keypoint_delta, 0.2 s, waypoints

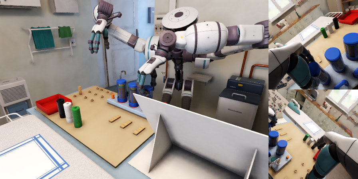R -202 151 1023, 0 100 0, -38 0 -92, 119, tips 21 -13 152, 30 130 154, 6 130 155. L 58 319 769, 0 100 1, 75 0 67, 46, tips 21 -23 153, 30 -91 155, 5 -88 154. Base. Camera 479, -1 38 92, 100 2 0

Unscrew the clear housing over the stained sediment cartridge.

R500500500t500500500 L500498501479500496520500499t504470493i499521495m501509497 B500500500
